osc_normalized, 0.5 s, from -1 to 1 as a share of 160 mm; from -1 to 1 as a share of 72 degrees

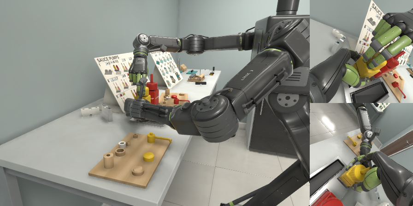R 542 49 144, 0 0 -100, -22 97 0, 73, tips 15 3 125, 23 91 126, 6 91 126, -10 41 66, -21 39 60. L 544 56 77, -16 -93 -32, -99 16 3, 51, tips 15 -14 124, 23 -80 125, 6 -80 126, -10 -43 56, -22 -42 51. Base. Camera 232 896 372, 27 -91 -31, -96 -29 0

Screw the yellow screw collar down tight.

[0.009, 0.000, -0.004, -0.001, 0.000, 0.175, -0.27, 0.001, 0.041, 0.000, -0.003, -0.041, 0.000, 0.000, -0.050, 0.001, 0.000, -0.006, 0.003, 0.000, 0.000, 0.000, 0.000, 0.002, 0.000, 0.000, 0.000, 0.000, 0.25, 0.000, 0.000, 0.000, 0.000, 0.000, 0.000, 0.000, 0.000, 0.000, 0.000, 0.000, 0.000, 0.000, 0.000, 0.000, 0.000, 0.000, 0.000]
